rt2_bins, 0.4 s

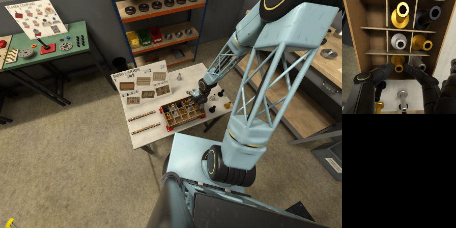R 506 113 74, 5 3 -100, 82 57 6, 23, tips 0 -25 176, 30 126 155, 0 21 178, -30 126 156. Base. Head 13 65. Camera 0 217 887, 42 9 -90, 22 -98 0

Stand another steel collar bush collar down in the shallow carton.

0 128 128 128 128 128 128 201 128 125 128 128 128 128 128 132 128 128 127 128 128 128 128 128 128
